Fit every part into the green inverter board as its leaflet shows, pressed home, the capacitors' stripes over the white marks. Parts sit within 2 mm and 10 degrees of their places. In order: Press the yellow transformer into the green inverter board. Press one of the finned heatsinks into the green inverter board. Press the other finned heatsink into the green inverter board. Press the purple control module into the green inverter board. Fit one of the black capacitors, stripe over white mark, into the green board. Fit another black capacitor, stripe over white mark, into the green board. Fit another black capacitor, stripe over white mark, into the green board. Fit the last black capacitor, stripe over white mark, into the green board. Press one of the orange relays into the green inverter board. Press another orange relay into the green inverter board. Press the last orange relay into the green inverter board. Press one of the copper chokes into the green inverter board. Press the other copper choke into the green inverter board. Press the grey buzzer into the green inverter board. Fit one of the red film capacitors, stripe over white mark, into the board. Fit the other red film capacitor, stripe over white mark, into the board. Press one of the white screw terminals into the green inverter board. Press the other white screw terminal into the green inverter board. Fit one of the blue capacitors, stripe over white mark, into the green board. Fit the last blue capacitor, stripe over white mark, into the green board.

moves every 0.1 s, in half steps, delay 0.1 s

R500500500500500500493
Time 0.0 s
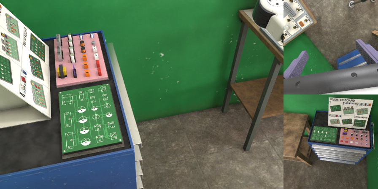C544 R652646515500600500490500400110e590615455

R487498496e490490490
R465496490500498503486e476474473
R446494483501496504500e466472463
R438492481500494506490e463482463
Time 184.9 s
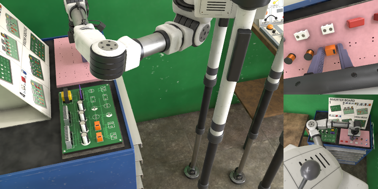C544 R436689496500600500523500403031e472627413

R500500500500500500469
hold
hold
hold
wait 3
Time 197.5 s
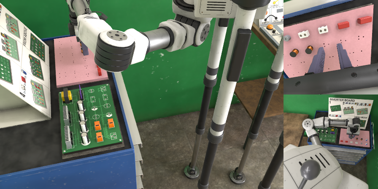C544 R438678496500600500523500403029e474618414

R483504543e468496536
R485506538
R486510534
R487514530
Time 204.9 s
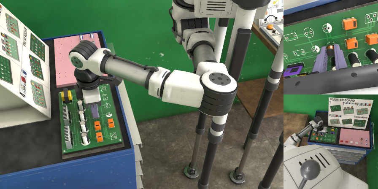C544 R456686418500600500523500403017e540633386

R500502497
R499502499
hold
R500502500
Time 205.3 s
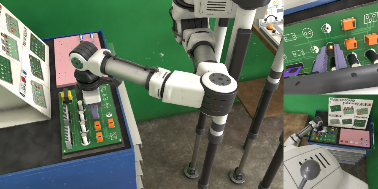C544 R456686418500600500523500403017e540633386

hold
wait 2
R500502500
R500506500
R500510500
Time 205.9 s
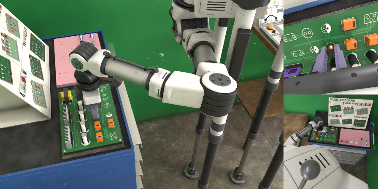C544 R456687418500600500523500403017e540634386

R500510500
R500510500
R500510500
R499510499
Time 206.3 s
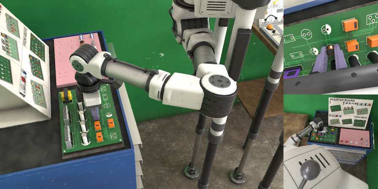C544 R456688418500600500523500403017e540635386

hold
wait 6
R499502499
hold
hold
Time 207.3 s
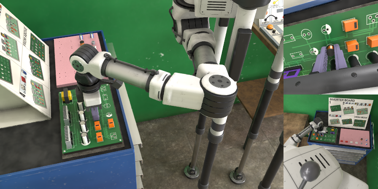C544 R456688418500600500523500403017e540635386

R499500499
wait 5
R499498499
hold
R499496499
hold
hold
hold
hold
R500500500
hold
hold
hold
R500500500500500500515
R500500500500500500510
hold
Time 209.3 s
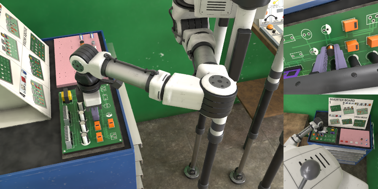C544 R456688418500600500523500403017e540635386

hold
hold
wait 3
R500492500
R500482500
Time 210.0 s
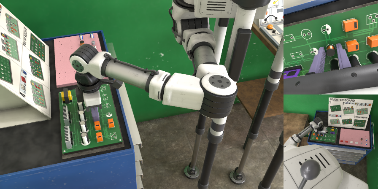C544 R456688418500600500523500403027e540634386

R501476499
R501474499
R499472507
R496472518
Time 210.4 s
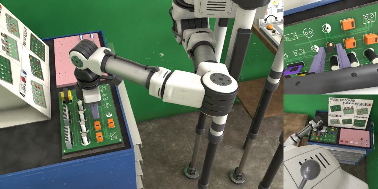C544 R456683418500600500523500403027e540632386

R492480531
R489488540
R486496545e467486502
R485498550e463486503
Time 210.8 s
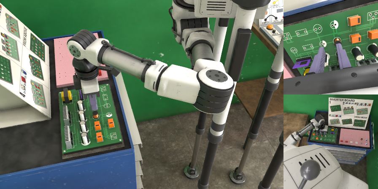C544 R454679425500600500523500403027e535630386

R485498555e460488503
R485496561e455490503
R483498571e446488506
R481500576e436490510
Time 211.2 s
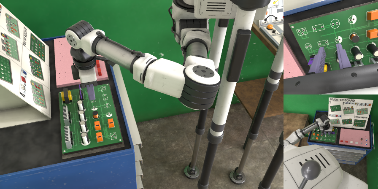C544 R451679436500600500523500403027e525627387

R478502582e427490515
R475500585e422486519
R474500586e418486523
R474500586500500500504e418488529
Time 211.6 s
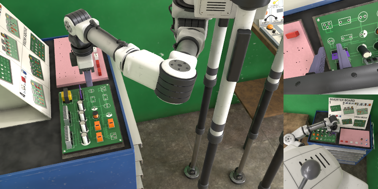C544 R447679454500600499523499403027e509624391

R475500585e420488533
R478502585e422490536
R481500585e425488539
R485500584501500501504e430490543
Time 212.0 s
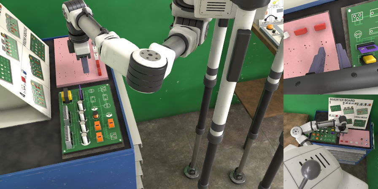C544 R442679472500600499523499403031e492621399

R483498582e432490546
R482498578e435492548
R481498574e441494548
R482500567e448496547
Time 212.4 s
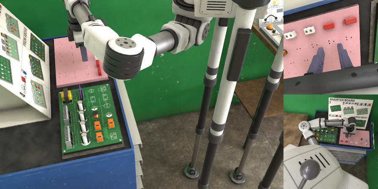C544 R439679488500600499524499403031e478620409

R483502562500500500503e454496544
R486502559e456496544
R486502557e461498543
R485500552501500501494e466498540
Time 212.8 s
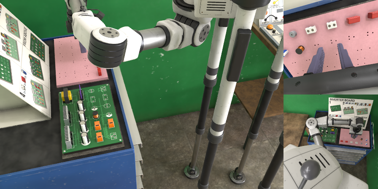C544 R436679501500600499523499403034e469619419

R486500548e471500538
R489502545e472500537
R490506544500500500504e473502536
R489508542e475502537
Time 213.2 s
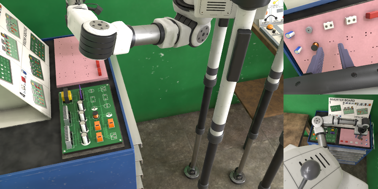C544 R433679511500600500523500403030e463619427

R489510537
R490514530
R494520520
R497526511
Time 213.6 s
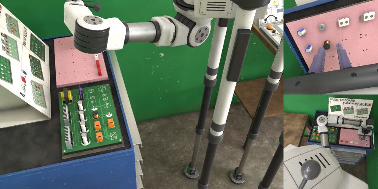C544 R431682519500600499523499403028e459620433

R499526504
R500524500
R500520500
R500516500
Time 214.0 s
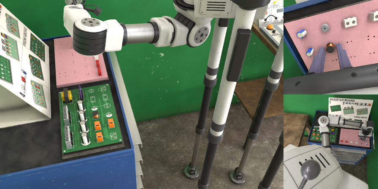C544 R431687519500600500523500403028e458623434

R499514501
R500510500
R500506500
hold
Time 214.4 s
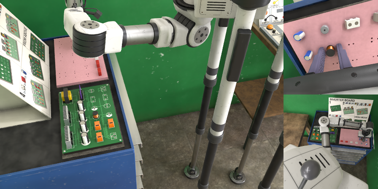C544 R431690520500600500523500403028e458624434

hold
hold
hold
hold
R500500500500500500472
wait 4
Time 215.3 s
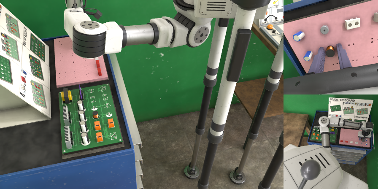C544 R431690520500600500523500403017e458624434

hold
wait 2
R499492501
R499484501e501486501
R499478501e503484500
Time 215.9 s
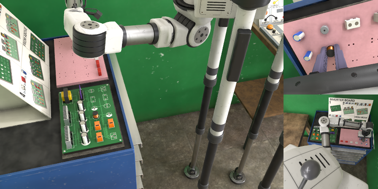C544 R431689520500600500523500403017e458623434

R499476499e503486500
R500470497e504486499
R500464494e507482496
R506468483e514484486
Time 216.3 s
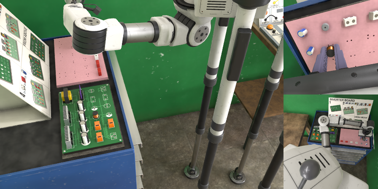C544 R430683520500600500523500403017e459620434

R510476470
R514486460
R517494455
R521498450
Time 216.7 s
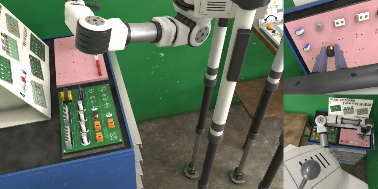C544 R432679513500600500523500403017e464619427

R522498446
R525500440e542498449
R528500435e549498445
R529500428e558500442
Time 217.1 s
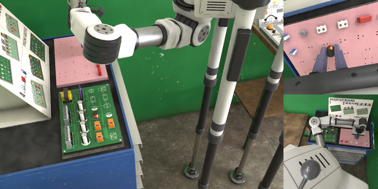C544 R437679501499600500523500403017e472619416

R528498421e566504439
R529498416e572506439
R532498416e575508442
R532500419e577510447
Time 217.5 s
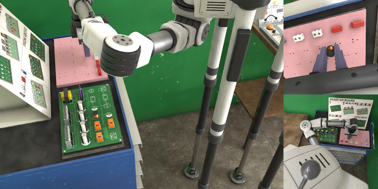C544 R443678485499600500523500403017e487620403

R531500423e578512453
R531500426e578512459
R531500426e578510464
R529500428e579512468
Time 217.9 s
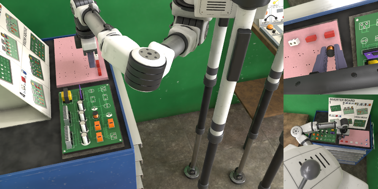C544 R450678469500600500523500403017e503623393

R526498431e576512474
R525500435e572512478
R525500440
R522502443
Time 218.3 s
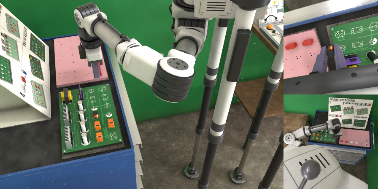C544 R455678454500600500523500403017e519625388

R520502446
R520500449
R520498452
R520500455
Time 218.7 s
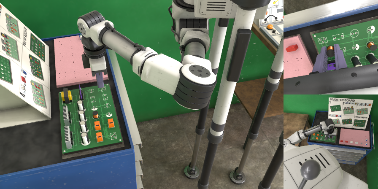C544 R459678443500600500523500403017e531629386

R518504459e544504498
R515508462
R514512466
R511514472
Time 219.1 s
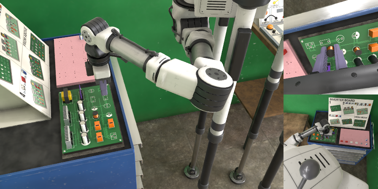C544 R463679435500600500523500403017e539631386

R508514477
R504518484
R501520493
R500520497
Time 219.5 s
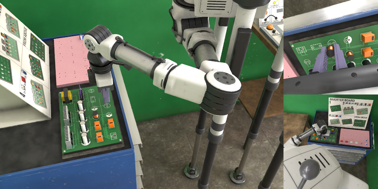C544 R464683431500600500523500403017e542633386

R499518499
R499516499
R497512500
hold
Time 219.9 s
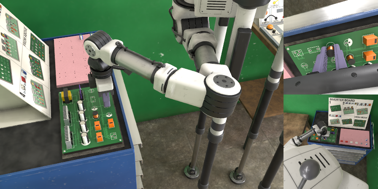C544 R464686430500600500523500403017e542635386

hold
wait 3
R501500499
R503500497
hold
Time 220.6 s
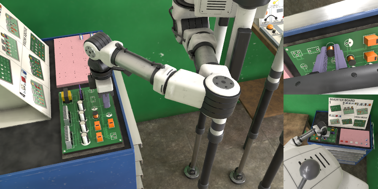C544 R464687430500600500523500403017e543635386

hold
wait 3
R500502500
R500506500
R500508500
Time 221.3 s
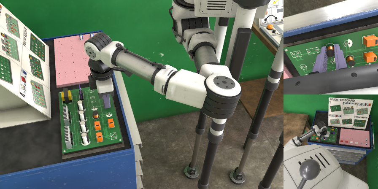C544 R464687430500600500523500403017e543636386

R500510500
R500510500
R500510500
R500510500
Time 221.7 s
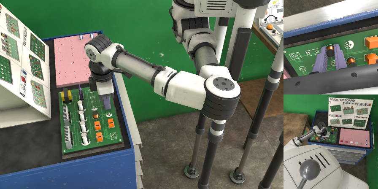C544 R464689430500600500523500403017e543637386

hold
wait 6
R499500499
hold
R499498499
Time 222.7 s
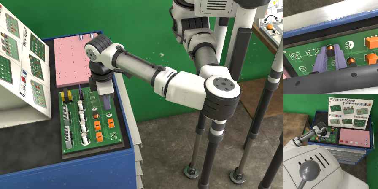C544 R464689430500600500523500403017e543637386

R499496499
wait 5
R500500500
hold
hold
hold
R500500500500500500514
R500500500500500500510
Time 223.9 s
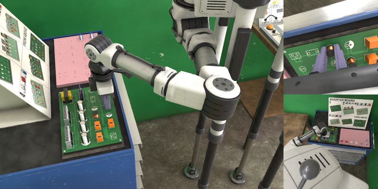C544 R464689430500600500523500403017e543637386

hold
hold
hold
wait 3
R500492500
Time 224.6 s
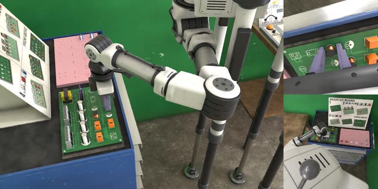C544 R464689430500600500523500403027e543637386

R500484500
R500478500
R499476501
R497472506
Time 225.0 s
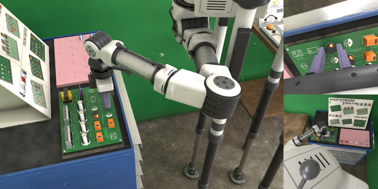C544 R464685431500600500523500403027e542635386

R496470513
R494474525
R492482537
R489492545
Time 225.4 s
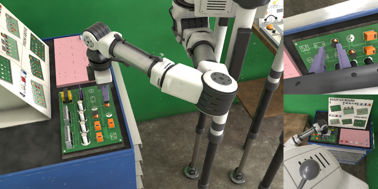C544 R463680435500600500523500403027e538632386

R485498550e453484502
R483500557e446482503
R483500562e439482507
R485500569
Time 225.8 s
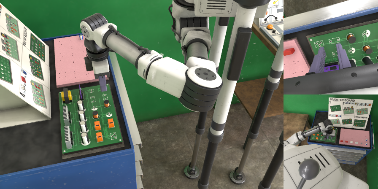C544 R460679447500600500523500403027e527628387

R483498574
R479498578
R478500582
R476502584e410480532
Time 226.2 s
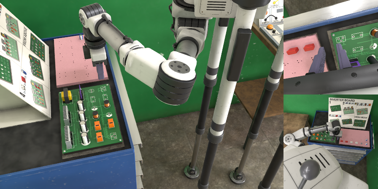C544 R456679463500600499523499403027e510625391

R475502582e411480536
R475500579e415482540
R476500578e420488544
R481500576e425488547
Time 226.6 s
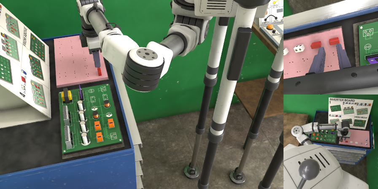C544 R451679480500600500524500403027e492621399

R483500576e430488548
R486500574e437490550
R488502569e442494550
R485502564e445494550
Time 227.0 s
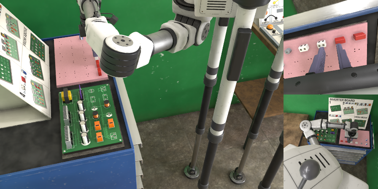C544 R448680495500600500523500403027e478619410

R481500562e448494550
R482500561e454496550
R486500557e461498548
R486498554e463496545
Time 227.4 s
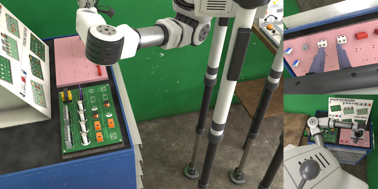C544 R445680508500600500523500403027e468618421

R486498551e466496545
R488502547e471498541
R490508541
R489512534
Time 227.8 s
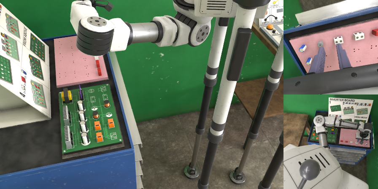C544 R442680518500600500523500403027e462618429

R492516528
R494522520
R499526510
R501528504
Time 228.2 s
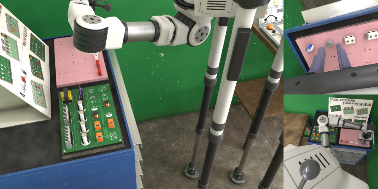C544 R441684522500600500524500403027e459620433

R501524501
R500520500
R500516500
R500514500
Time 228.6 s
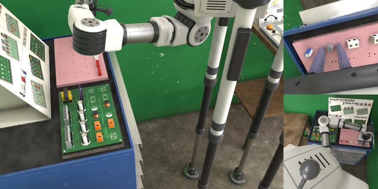C544 R441689522500600500523500403027e458623434

R500510500
R500506500
Re501494501
hold
